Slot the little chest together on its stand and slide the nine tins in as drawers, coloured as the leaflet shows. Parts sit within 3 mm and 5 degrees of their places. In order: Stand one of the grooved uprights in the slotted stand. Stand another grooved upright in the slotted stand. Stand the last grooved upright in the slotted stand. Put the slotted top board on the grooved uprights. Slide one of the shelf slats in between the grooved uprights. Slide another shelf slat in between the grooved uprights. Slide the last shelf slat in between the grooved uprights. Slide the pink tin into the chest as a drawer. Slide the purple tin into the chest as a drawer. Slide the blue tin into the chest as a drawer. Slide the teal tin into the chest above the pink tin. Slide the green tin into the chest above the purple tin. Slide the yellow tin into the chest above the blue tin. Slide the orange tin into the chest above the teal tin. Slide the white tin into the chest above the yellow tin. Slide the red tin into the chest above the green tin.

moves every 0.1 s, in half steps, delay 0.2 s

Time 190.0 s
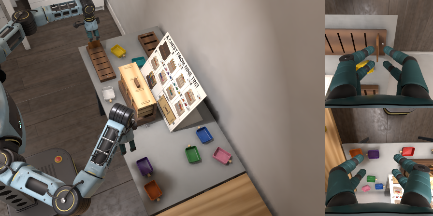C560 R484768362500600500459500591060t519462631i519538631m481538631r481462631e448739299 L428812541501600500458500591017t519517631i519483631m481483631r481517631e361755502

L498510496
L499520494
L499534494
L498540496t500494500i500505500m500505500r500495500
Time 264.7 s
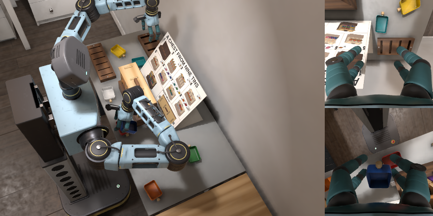C560 R474804404470595489489508599044t519470631i519530631m481534631r481466631e533753343 L507779522500600500459500591071t519543631i519457631m481457631r481544631e433743516

R474486616505462527500m500467490r500533490
R481488588504470521500
R486492555505480513500m500466489r500534489
R493496527
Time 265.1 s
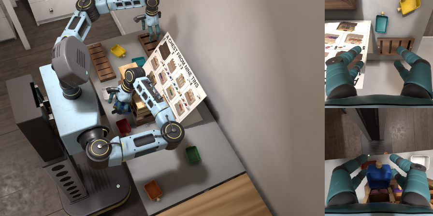C560 R469801422459589482466504594044t519470631i519530631m481534631r481466631e528757365 L507779522500600500459500591071t519543631i519457631m481457631r481544631e433743516

Rm500465489r500535489
Rm500465488r500536488
Rm500464488
Rr500537488
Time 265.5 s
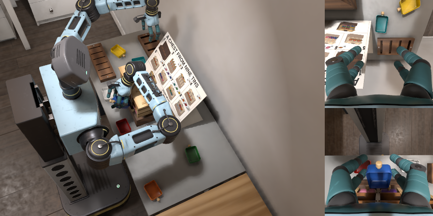C560 R467800429456587479458501591044t519470631i519530631m481534631r481466631e525758372 L507779522500600500459500591071t519543631i519457631m481457631r481544631e433743516

Rm500463487r500537487 B499501500
B493505500
R498498498500500500500m500462487r500538487 B481513500
Rm500461486r500538486 B469522500
Rr500539486 B460529500
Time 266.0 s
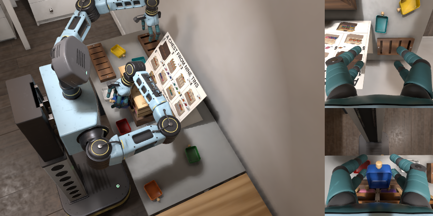C560 R467800430456587479458500591044t519470631i519530631m481534631r481466631e524758373 L507779522500600500459500591071t519543631i519457631m481457631r481544631e432743517

B456531500
Rm500460485r500540485 B458530500
B465525500
Rm500459485r500541485 B477517500
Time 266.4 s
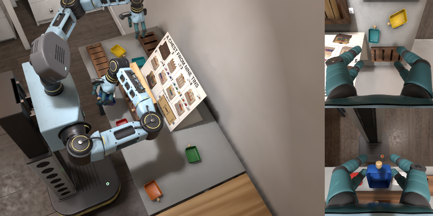C560 R450800433456587479458500591044t519470631i519530631m481534631r481466631e505758377 L490778525500600500459500591071t519543631i519457631m481457631r481544631e412743520

B490507501
Rr500541484
Rm500458484
hold
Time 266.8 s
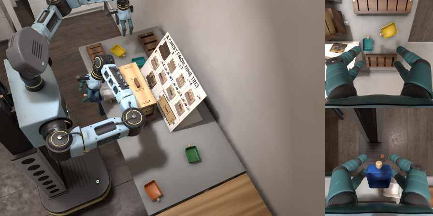C560 R434800436456587479458500591044t519470631i519530631m481534631r481466631e492758379 L473778529501600500459500591071t519543631i519457631m481457631r481544631e400743523

hold
Rr500542484
hold
hold
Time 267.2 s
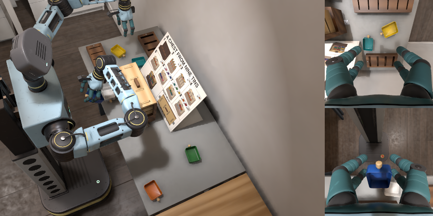C560 R435800436456587479458500591044t519470631i519530631m481534631r481466631e493758379 L474779528500600500459500591071t519543631i519457631m481457631r481544631e400743523

hold
hold
hold
R506506505503500492500
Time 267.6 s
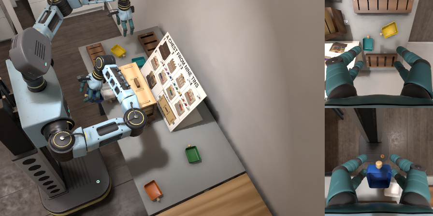C560 R435800436456587479458500591044t519470631i519530631m481534631r481466631e493758379 L474779528500600500459500591071t519543631i519457631m481457631r481544631e400743523

R517514512508500481500
R531528525516500465500
R542540539523500450500
R551550548527500438500
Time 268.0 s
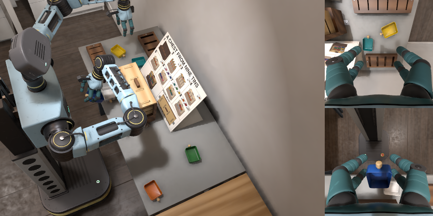C560 R435801437458588480458500591044t519470631i519530631m481534631r481466631e492758380 L474779528500600500459500591071t519543631i519457631m481457631r481544631e400743523

R553552550529500435500
R549546545526500440500
R542538537523500450500
R531528527518500462500
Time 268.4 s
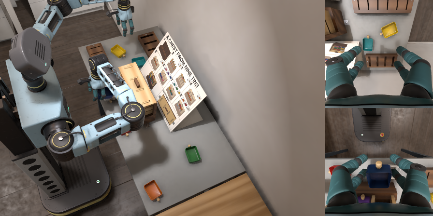C560 R444810445489599494458501591044t519470631i519530631m481534631r481466631e491753384 L474779528500600500459500591071t519543631i519457631m481457631r481544631e400743523

R522522518515500471500
R515514512510500481500
R509508507507500489500
R504504502
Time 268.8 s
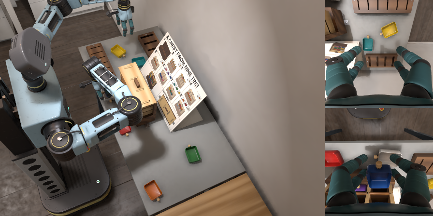C560 R451815451513599505458501591044t519470631i519530631m481534631r481466631e488750387 L474779528500600500459500591071t519543631i519457631m481457631r481544631e400743523

hold
R500500498500500498500
hold
hold
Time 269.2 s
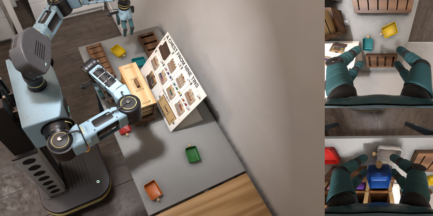C560 R453817453518598508458500591044t519470631i519530631m481534631r481466631e488749388 L474779528500600500459500591071t519543631i519457631m481457631r481544631e400743523

hold
R500500498
R504500498
R510502501e502496496
R516502504502500498500e502494496
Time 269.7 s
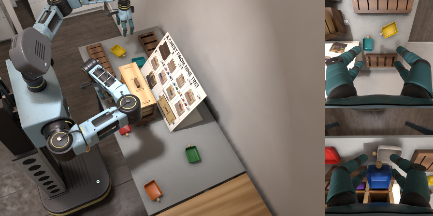C560 R453817453519598508458501591044t519470631i519530631m481534631r481466631e488749388 L474779528500600500459500591071t519543631i519457631m481457631r481544631e400743523

R521502506
R525500507
R531500511
R535500514
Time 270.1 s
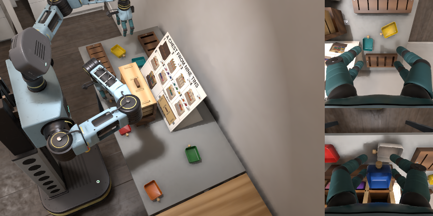C560 R455817454519598508458501591044t519470631i519530631m481534631r481466631e488749388 L474779528500600500459500591071t519543631i519457631m481457631r481544631e400742523

R542500517
R544498517
R542500517
R537500514502500498500
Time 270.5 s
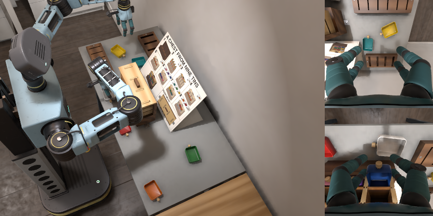C560 R460817456519598508458500591044t519470631i519530631m481534631r481466631e489749387 L474779528500600500459500591071t519543631i519457631m481457631r481544631e400742523

R525502509
R515502506502500496500
hold
hold
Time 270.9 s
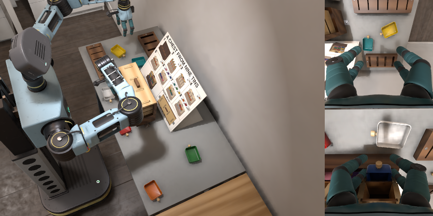C560 R468818459520598509458500591044t519470631i519530631m481534631r481466631e489750386 L474779528500600500459500591071t519543631i519457631m481457631r481544631e400742523

hold
hold
Rt500487500i500513500m500469491r500531491
Rt500477500i500523500m500480497r500520497
Rt500480500m500483499r500517499
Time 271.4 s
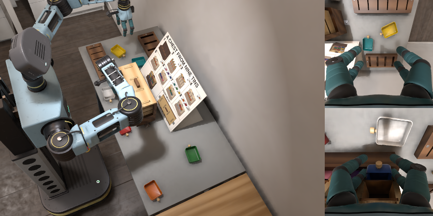C560 R469818460521597509458500591044t519470631i519530631m481534631r481466631e489750387 L474779528500600500459500591071t519543631i519457631m481457631r481544631e400742523

Rm500486500r500513500
Rm500490500r500510500
Rm500493500r500507500
Rm500497500r500503500
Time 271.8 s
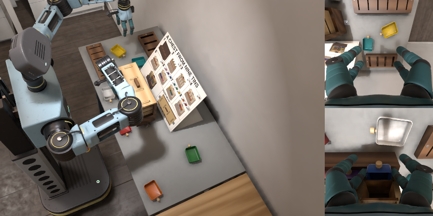C560 R469818460521597509458500591087t519448631i519551631m481535633r481466633e489750387 L474779528500600500459500591071t519543631i519457631m481457631r481544631e400742523

Rm500501500r500499500
Rm500503500r500496500
Rm500506500r500493500
Rm500509499r500490499
Rm500513499r500487499
Rm500512498r500489498
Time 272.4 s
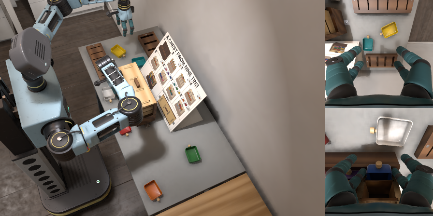C560 R469818460521597509458500591089t519447631i519553631m481537633r481463633e489750387 L474779528500600500459500591071t519543631i519457631m481457631r481544631e400743523

Rr500492499
R494498495r500496499
R487498491
R475498487m500501500
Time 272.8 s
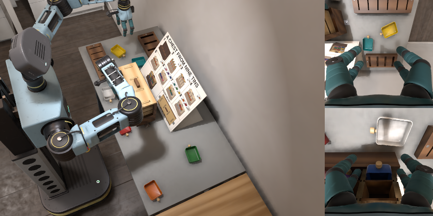C560 R469818460521597509458500591090t519447631i519553631m481550632r481450632e489750387 L474779528500600500459500591071t519543631i519457631m481457631r481544631e400742523

R468498482
R467500484t500512500i500488500m500488500r500512500
R479502488502498496500
R489504493503500492500t500511500i500488500m500488500r500512500
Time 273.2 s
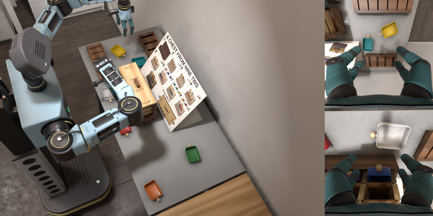C560 R465818458521597509458500591090t519447631i519553631m481553631r481447631e489750387 L474779528500600500459500591071t519543631i519457631m481457631r481544631e400742523

R494506495505500488500t500512500i500488500m500488500r500511500e495490508
R496508496505500488500t500512500i500488500m500488500r500512500
R498508498507500487500t500512500i500488500m500488500r500512500
R500508498505500488500t500512500i500488500m500488500r500512500
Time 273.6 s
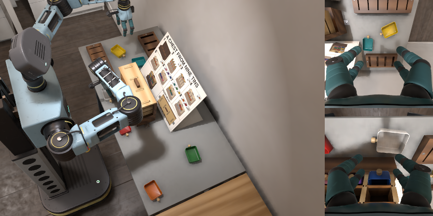C560 R463819457524596511458500591062t519461631i519539631m481539631r481461631e488749387 L474779528500600500459500591071t519543631i519457631m481457631r481544631e400742523

Rt500503499i500496499m500496499r500504499
R502502498502500496500t500511497i500483496m500483496r500517496
R502500498t500503499i500495499m500495499r500505499
R502500498t500512497i500483495m500484495r500517495
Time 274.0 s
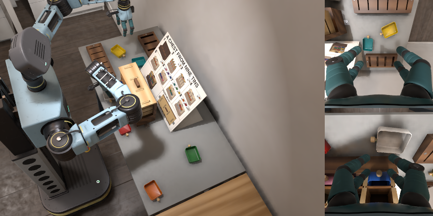C560 R463820457531594514458500591035t519475631i519526631m481526631r481473631e488748388 L474779528500600500459500591071t519543631i519457631m481457631r481544631e400742523

R502498498t500497501i500502501m500502501r500498501
R506498501t500504499i500492498m500492498r500508498
R510498501t500495502i500507503m500507503r500493503
R516500504
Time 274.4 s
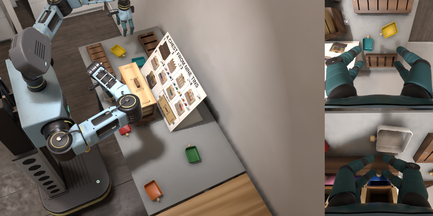C560 R463820457531594515458500591015t519483629i519515628m481515628r481485628e488748388 L474779528500600500459500591071t519543631i519457631m481457631r481544631e400742523

R521500506
R523498509
R523498509
R519498506
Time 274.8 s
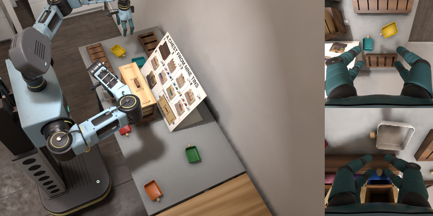C560 R466820458531594515458500591025t519479631i519520631m481520631r481480631e488748388 L474779528500600500459500591071t519543631i519457631m481457631r481544631e400742523

R514498503
R508498503
hold
hold
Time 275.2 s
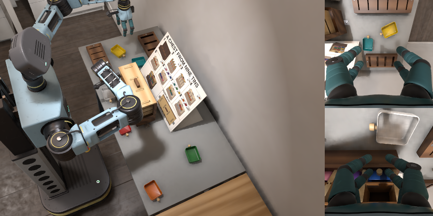C560 R470820460531594514458500591026t519479631i519521631m481521631r481479631e488749387 L474779528500600500459500591071t519543631i519457631m481457631r481544631e400742523

hold
R500500498
hold
R498500498 L500502496
R489498493 L501514492500502498500
R477498488 L503534486
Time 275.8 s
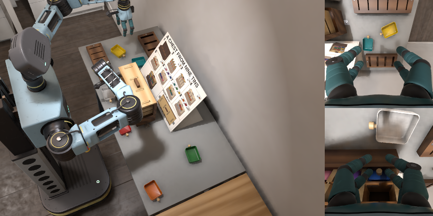C560 R470820460531594515458500591026t519479631i519521631m481521631r481478631e488749387 L474779528500600500459500591071t519543631i519457631m481457631r481544631e400742523

R470496481 L508564479503504494500
R471492473500504500500t500494500i500507500m500506500r500494500 L513592469503506492500
R477480451500512502500t500482500i500519500m500518500r500482500 L516614461503508490500
R484466428502522504500t500479500i500521500m500521500r500479500e520476462 L519624458503510488500
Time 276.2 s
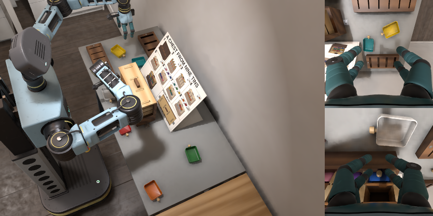C560 R468820459531594515458500591026t519479631i519521631m481521631r481478631e488749387 L475782527501600500460500592071t519543631i519457631m481457631r481544631e399744523

R499450399503534506500 L519628458503510488500e496538502
R511438376503542506500 L516622460503510488500
R520430365501548508500 L514606463503508488500
R523428362501550508500 L511586469503506490500
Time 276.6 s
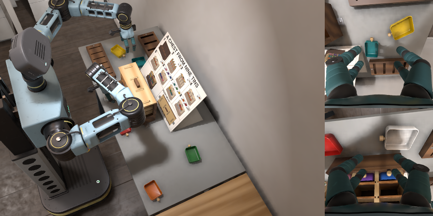C560 R464815448531594513468498595065t519458631i519540631m481540631r481460632e492745381 L479805521507600503465500594071t519543631i519457631m481457631r481544631e398751524

R529428362501552510500i500501500 L506562479
R534434365501552510500 L503538486500502496500
R554450373501552508500e501484355 L503518492500502496500
R573468381501552508500
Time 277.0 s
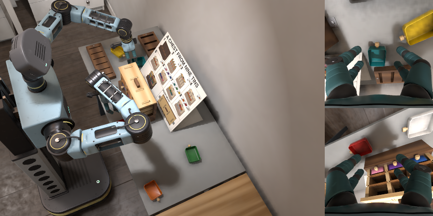C560 R469803426529596507495494600070t519456631i519543631m481543631r481457631e498740361 L481821516512599504468500595071t519543631i519457631m481457631r481544631e399756523

R596488392501552508500
R615502402501554510500
R628516415501552510500
R634526428501552508500
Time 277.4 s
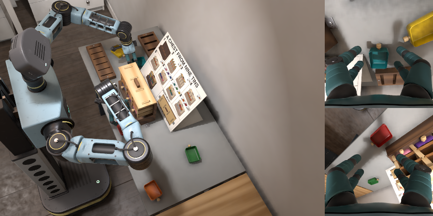C560 R480796406525597501525492596071t519456631i519543631m481543631r481457631e498739335 L482823515513599504469500595071t519543631i519457631m481457631r481544631e399757523

R638538448501552506500
R644546465503552506500e497518492
R647554479503552506500
R649556484503550506500
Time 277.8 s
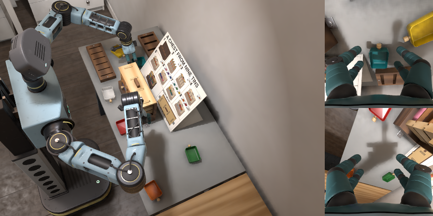C560 R503800394518598496554494584071t519456631i519543631m481543631r481457631e493744320 L482823515514599504469500595071t519543631i519457631m481457631r481544631e399757523

R648558486503550506500
R648556488504550504500
R646556487506550505500
R640554489506548505500
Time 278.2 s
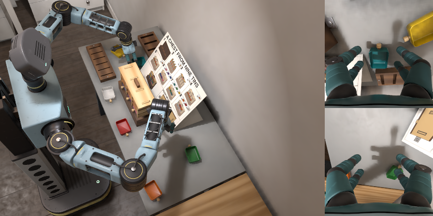C560 R528810391510599493576497565071t519456631i519543631m481543631r481457631e495748324 L482823515514599504469500595071t519543631i519457631m481457631r481544631e399757523

R622548489504542502500
R600540490502536500500
R569526491502524498500
R541516494502516498500
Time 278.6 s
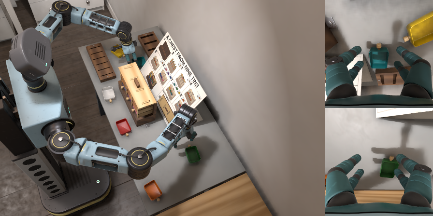C560 R551819390503600493591500541071t519456631i519543631m481543631r481457631e499753337 L482823515513599504469500595071t519543631i519457631m481457631r481544631e399757523

R521508496
hold
hold
hold
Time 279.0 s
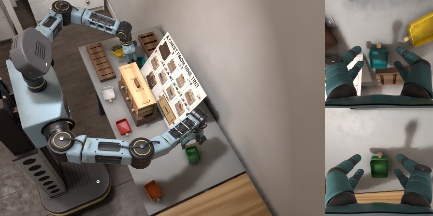C560 R561823390501600494595501530071t519456631i519543631m481543631r481457631e500756347 L482823515513599504469500595071t519543631i519457631m481457631r481544631e399757523

hold
L498508498
L498520500
L500536500
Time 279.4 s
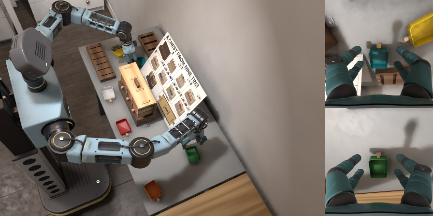C560 R561823390502600494596500529071t519456631i519543631m481543631r481457631e500756347 L482823515513599504469500595071t519543631i519457631m481457631r481544631e399757523

L500548500502500500500
L500550500
L498544498t500493500i500506500m500506500r500494500
L498530498t500487500i500512500m500512500r500488500
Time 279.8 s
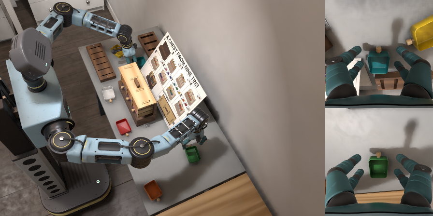C560 R561823390502600494596500529071t519456631i519543631m481543631r481457631e500756347 L482830515513599504469500595071t519543631i519457631m481457631r481544631e400759523

R496498498 L498520498i500512500m500512500r500488500
Li500510499m500510499r500490499
L498504500t500487497i500522495m500523495r500477495
Lt500481494i500530490m500534489r500466489
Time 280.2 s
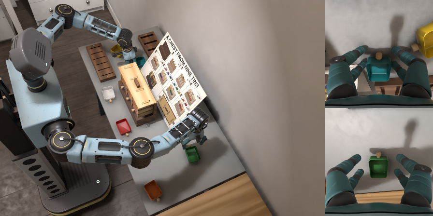C560 R561823390502600494596500529071t519456631i519543631m481543631r481457631e500756347 L482835515513599505469499595049t519532631i519467631m481465631r481536631e401761522

Lt500488497i500520494m500528493r500472493
Lt500510503i500486504m500504501r500496501
Lr500495501
L498498500m500506500r500494500
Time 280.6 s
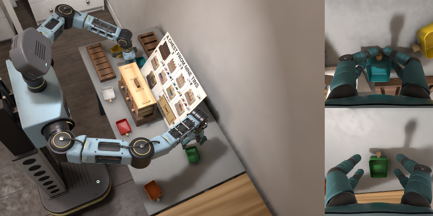C560 R561823389502600494596500529071t519456631i519543631m481543631r481457631e500756347 L482835515513599505469499595008t519516627i519491624m481466631r481534631e401761522

L498494500m500507500r500492500
L498484500m500508499r500491499
L498472500m500509499
L498460498m500510499r500490499
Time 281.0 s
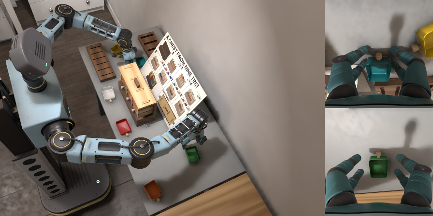C560 R561823390502600494596500529071t519456631i519543631m481543631r481457631e500756347 L482835515513599505469499595044t519530631i519471631m481465632r481535632e401761522

L500452498m500511499r500489499
L498456498m500512498r500488498
L500464498m500513498
L498478498m500514498r500487498
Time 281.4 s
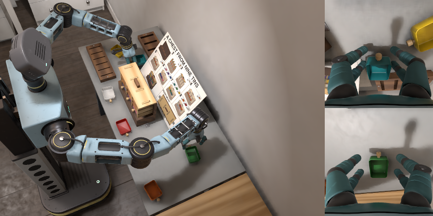C560 R561823390502600494596500529071t519456631i519543631m481543631r481457631e500756347 L482829515513599505469499595044t519530631i519470631m481465632r481535632e400759523

hold
Lm500515497r500486497
Lm500516497r500485497
Lm500517497r500484497
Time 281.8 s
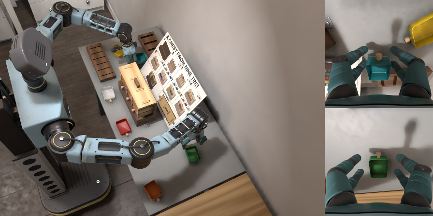C560 R561823390502600494596500529071t519456631i519543631m481543631r481457631e500756347 L482825515513599505469499595045t519530631i519470631m481465632r481534632e399758523

hold
L496490500m500518496r500483496
L490474499r500482496
L482444498m500519496r500481496
L472410499500498498500m500520496
L462382498r500480496
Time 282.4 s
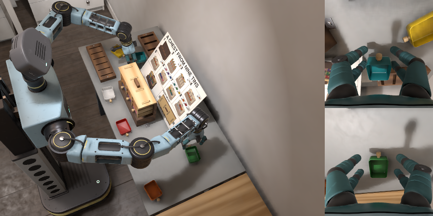C560 R561823390502600494596500529071t519456631i519543631m481543631r481457631e500756347 L481823515513599505469499595045t519530631i519470631m481466631r481535631e399757523

L458366498500498498500m500521495r500479495e463458510
L454362493500496500500m500522495r500478495e467454505
L457366485500496500500
L459386466m500523495r500477495
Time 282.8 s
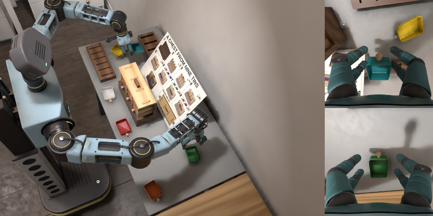C560 R561823389502600494596500529071t519456631i519543631m481543631r481457631e500756347 L475803515515599505468500595045t519530631i519470631m481466631r481534631e392752525

L465414436500498500500
L468448402500498500500m500524494r500476494
L473474374500496500500m500525494r500475494
L475490357500496500500
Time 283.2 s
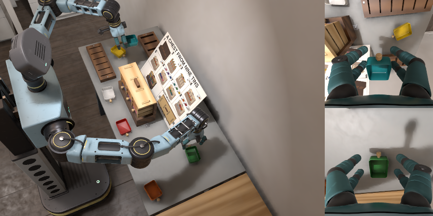C560 R561823390502600494596500529071t519456631i519543631m481543631r481457631e500756347 L469785508516599506466499594045t519530631i519470631m481466631r481534631e388746525

L476498349m500526494r500474494
L476500347500498500500m500526493r500473493e572482484
L476500347498498500500m500527493
L474500346498496498500m500528493r500472493
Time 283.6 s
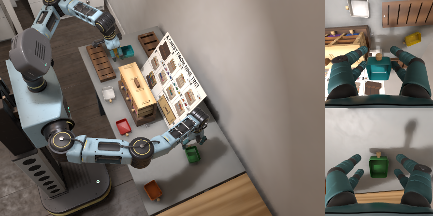C560 R561823389502600494596500529071t519456631i519543631m481543631r481457631e500756347 L466783485516598508464499593045t519530631i519470631m481466631r481534631e394745524

L474500346m500528492r500471492
L474502346498498498500m500529492
L476502347498498500500r500470492e615472422
L478504349498498498500m500530492e610470409
